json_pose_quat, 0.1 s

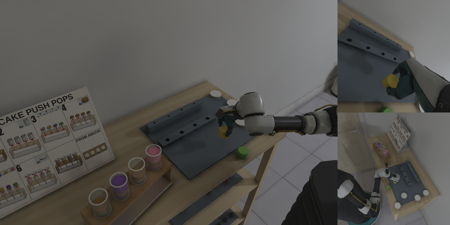R 320 -434 89, 0 2 -100, 42 -91 -2, 24, tips 15 20 125, 15 73 126, 7 45 65, -10 42 58, -22 41 53. Base. Camera 453 327 803, 9 -76 -65, -99 -12 1
{"arm": {"position": [0.320, -0.434, 0.089], "rotation": [0.009, -0.976, -0.217, 0.000], "gripper": 0.024, "thumb": [0.015, 0.020, 0.125], "index": [0.015, 0.073, 0.126], "middle": [0.007, 0.045, 0.065], "ring": [-0.010, 0.042, 0.058], "little": [-0.022, 0.041, 0.053]}, "base": [0.000, 0.000, 0.000]}

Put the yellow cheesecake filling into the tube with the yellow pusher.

{"arm": {"position": [0.348, -0.409, 0.112], "rotation": [0.015, -0.957, -0.290, -0.002], "gripper": 0.008, "thumb": [0.016, 0.027, 0.124], "index": [0.015, 0.065, 0.124], "ring": [-0.010, 0.041, 0.059], "little": [-0.021, 0.041, 0.052]}}
